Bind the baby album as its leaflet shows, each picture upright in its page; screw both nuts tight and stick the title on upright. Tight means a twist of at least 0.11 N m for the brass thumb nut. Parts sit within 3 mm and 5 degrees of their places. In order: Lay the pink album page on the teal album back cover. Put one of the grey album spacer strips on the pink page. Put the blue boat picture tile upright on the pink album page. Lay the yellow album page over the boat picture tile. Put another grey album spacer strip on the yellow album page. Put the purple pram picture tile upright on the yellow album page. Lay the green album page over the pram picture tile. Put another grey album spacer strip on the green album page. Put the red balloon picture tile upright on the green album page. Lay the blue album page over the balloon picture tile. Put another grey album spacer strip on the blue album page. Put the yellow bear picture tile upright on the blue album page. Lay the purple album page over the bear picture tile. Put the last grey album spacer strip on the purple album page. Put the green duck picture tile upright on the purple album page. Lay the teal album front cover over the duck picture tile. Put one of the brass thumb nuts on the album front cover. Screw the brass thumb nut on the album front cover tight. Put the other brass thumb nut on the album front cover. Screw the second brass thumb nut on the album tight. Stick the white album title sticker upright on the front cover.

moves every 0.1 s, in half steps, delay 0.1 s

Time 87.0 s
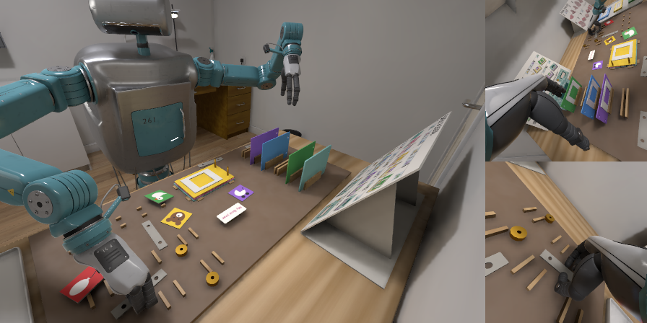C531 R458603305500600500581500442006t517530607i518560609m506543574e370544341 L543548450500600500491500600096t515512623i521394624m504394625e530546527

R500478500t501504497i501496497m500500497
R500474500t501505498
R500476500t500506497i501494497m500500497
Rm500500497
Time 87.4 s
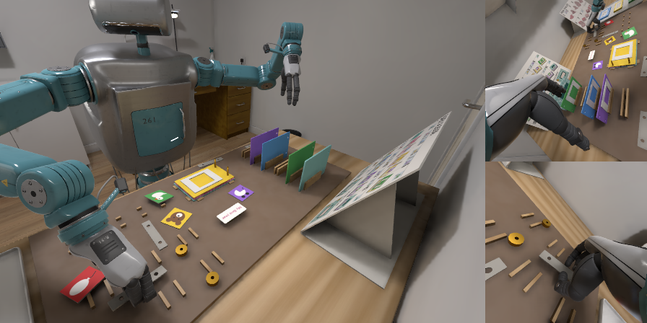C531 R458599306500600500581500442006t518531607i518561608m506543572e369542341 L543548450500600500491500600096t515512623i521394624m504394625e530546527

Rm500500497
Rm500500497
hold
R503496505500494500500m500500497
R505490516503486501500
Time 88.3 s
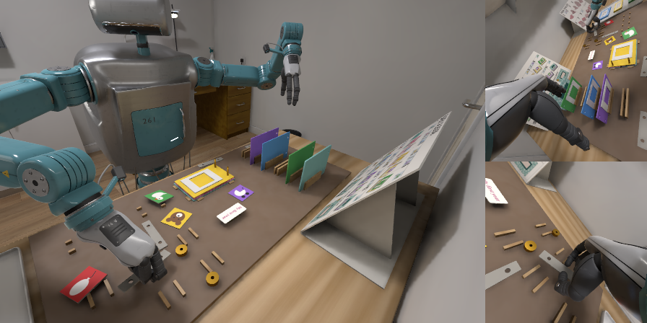C531 R460594313499600501590501457006t518531607i518561608m506543565e369541341 L543548450500600500491500600096t515512623i521394624m504394625e530546527

R532486596506462501500m500501498e516494499
R534488599506462501500e523498500
R534490604504460500500e528498499
R534492606506462501500
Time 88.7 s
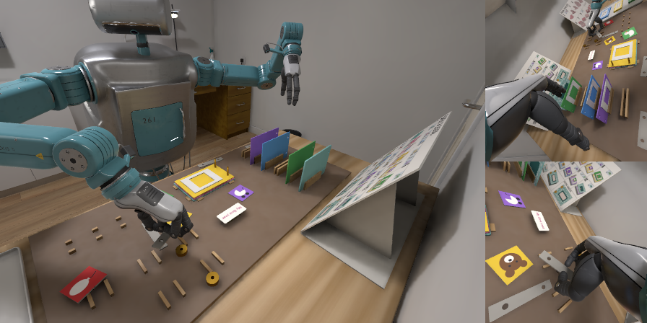C531 R467591333498600504599503484006t518531607i518561608m506545563e372539341 L543548450500600500491500600096t515512623i521394624m504394625e530545527

R535492605506462501500
R535492605506462501500
R535492605506462501500
R535494605506462501500e559498508
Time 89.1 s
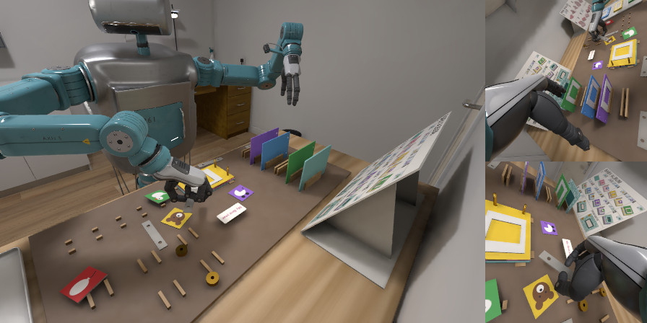C531 R474589356495600506599504512007t518531607i518561608m506545562e381540341 L543548450500600500491500600096t515512623i521394624m504394625e530545527

R535496605504462500500e563498510
R534496604504462500500e565504513
R532498600506462501500e568510519
R533500597506462501500e571510524
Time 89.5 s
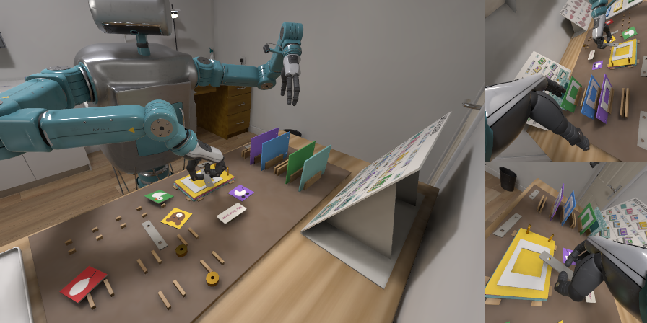C531 R481588379493599508592504540007t518531607i518561608m506545562e395540343 L543548450500600500491500600096t515512623i521394624m504394625e530546527

R530504590506462501500e569512527
R527506580504462500500e564516531
R521508560504466500500e550516528
R512512538504474500500
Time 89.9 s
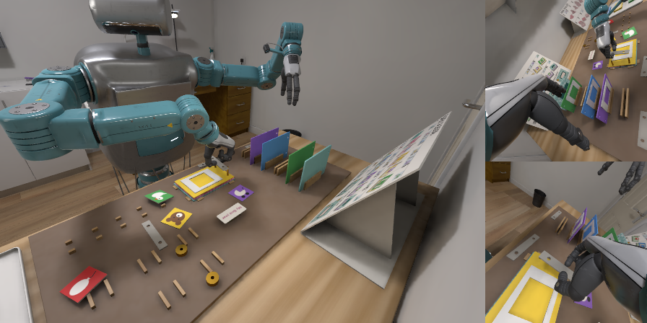C531 R487589399489599509576503564007t518531607i518561608m506545562e410542349 L543548450500600500491500600096t515512623i521394624m504394625e530545527

R506510517504484500500
R501504506
R501500502500500500500
hold
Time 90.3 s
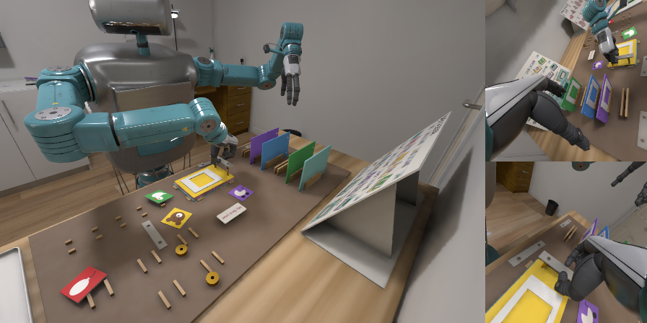C531 R489591404488599510567501574007t518531607i518561608m506545562e415545352 L543548450500600500491500600096t515512623i521394624m504394625e530545527

hold
R500504500501500502500
R502510499502500503500
R502512499502500503500
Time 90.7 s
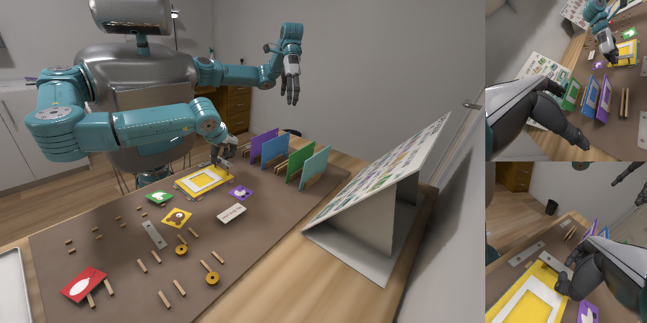C531 R489591404488599509567501574007t518531607i518561608m506545562e415545353 L543548450500600500491500600096t515512623i521394624m504394625e530545527

R502508499
hold
R501502502
R499502503
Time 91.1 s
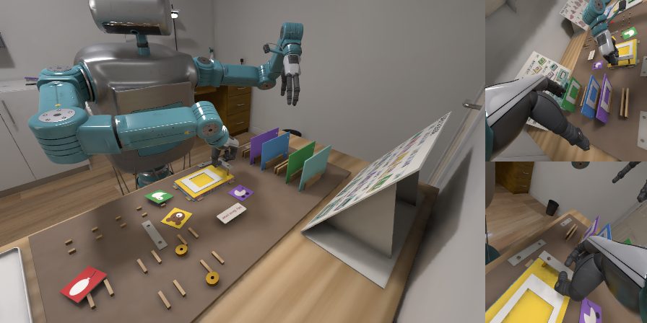C531 R489593404486598510567502574007t518531607i518561608m506545562e415546353 L543548450500600500491500600096t515512623i521394624m504394625e530545527

R497502502t499505497i501493497
R497502499
R498502497
R501502497
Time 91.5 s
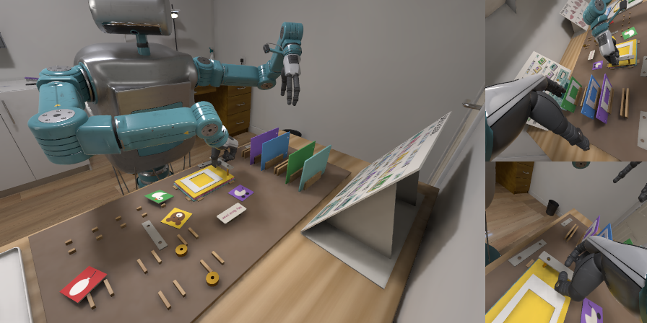C531 R489593404486598510567502574006t518531607i518561608m506545562e415546353 L543548450500600500491500600096t515512623i521394624m504394625e530545527

hold
R502500499
R501502502
hold
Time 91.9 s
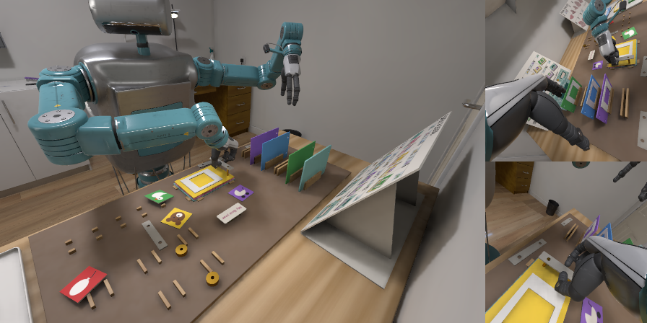C531 R489593404486598510567502574006t518531607i518561608m506545562e415547353 L543548450500600500491500600096t515512623i521394624m504394625e530545527

hold
hold
R500510500503502501500
R500520500504504502500
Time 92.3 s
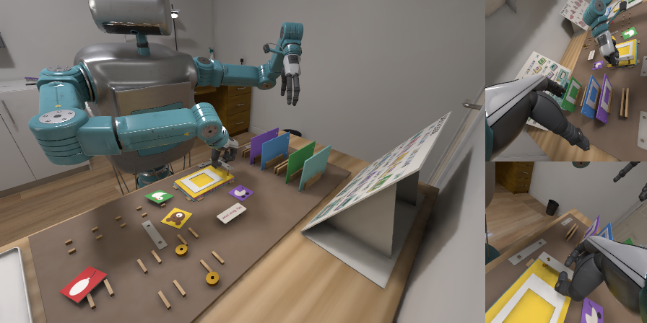C531 R489594404486598510567502574006t518531607i518561608m506545562e415547353 L543548450500600500491500600096t515512623i521394624m504394625e530545527

R499526498504504502500
R498522501504502500500
R498514501503502501500
hold
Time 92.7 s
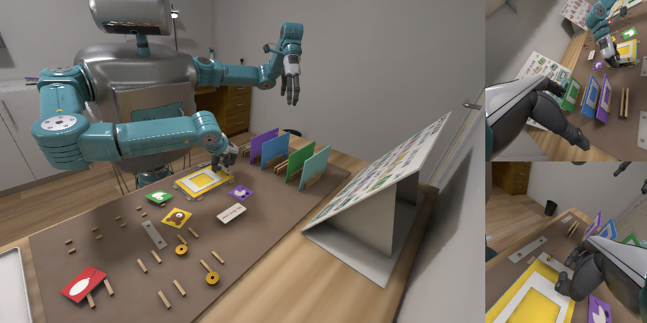C531 R489598404485598514569500572006t518531607i518561608m506545562e414550353 L543548450500600500491500600096t515512623i521394624m504394625e530545527

hold
hold
Rt500503499i501496499
Rt501500500i500499500
Rt500499500i500501500
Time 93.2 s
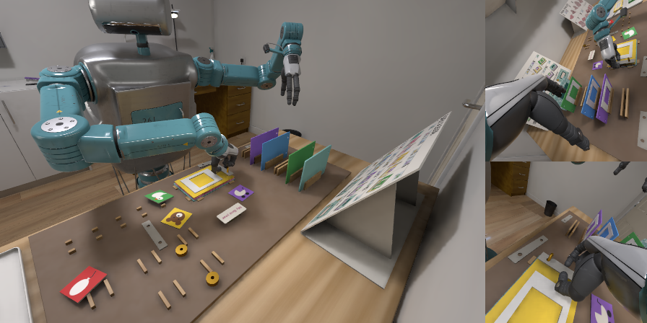C531 R489599404485598514569500572006t517531607i518561608m506545562e414551353 L543548450500600500491500600096t515512623i521394624m504394625e530545527

Rt500498500i500502499
Rt500497501i500503500
Rt499494500i499507500m500499504
Rm500498507
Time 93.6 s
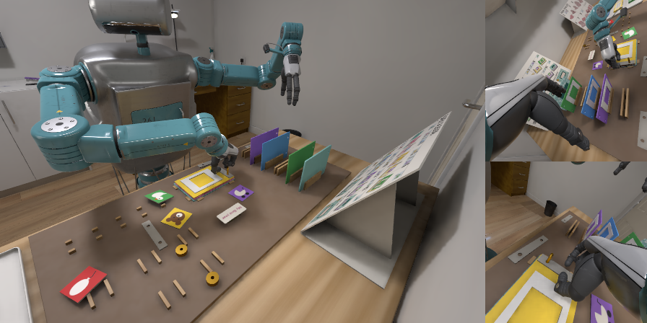C531 R489599404485598514569500572008t518530607i519562608m506545562e414551353 L543548450500600500491500600096t515512623i521394624m504394625e530545527

Rm500499508
Rt500500499m500499507
Rm500500506
R500494500
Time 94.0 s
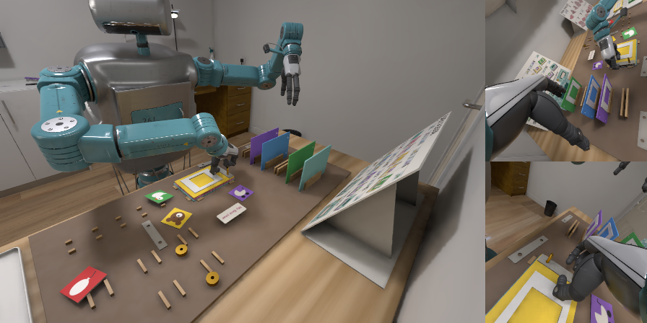C531 R489599404485598514569500572016t517525607i517568608m506543570e414551353 L543548450500600500491500600096t515512623i521394624m504394625e530545527

R500486500
R500470500
R500452500
R500446500e500466496
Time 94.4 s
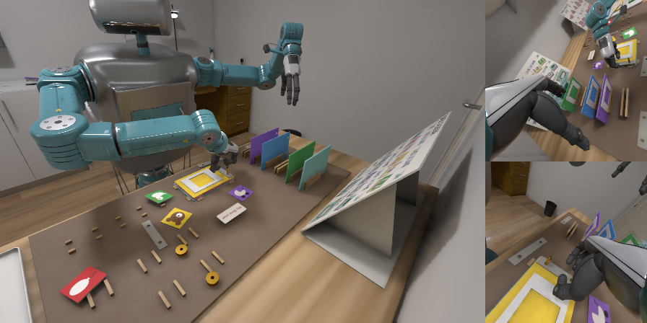C531 R489595404485598514569500572015t517526606i517568608m506543574e415549353 L543548450500600500491500600096t515512623i521394624m504394625e530545527

R500454500
R499468498
hold
hold
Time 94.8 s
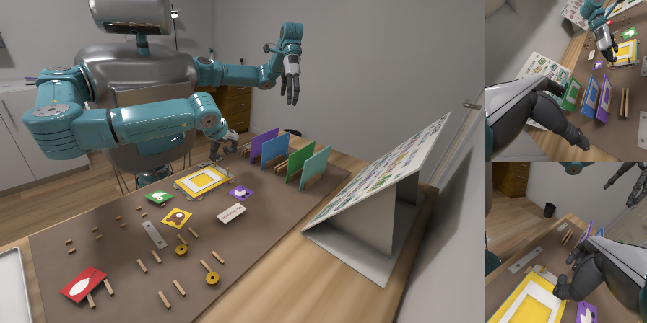C531 R488586404485598514569500572015t517526606i517568608m506543574e415543352 L543548450500600500491500600096t515512623i521394624m504394625e530545527

hold
R513502483497498495500t499495500i499505499
R527504460492496491500t498492501i498511500
R538510441491494489500t497488506i498513505
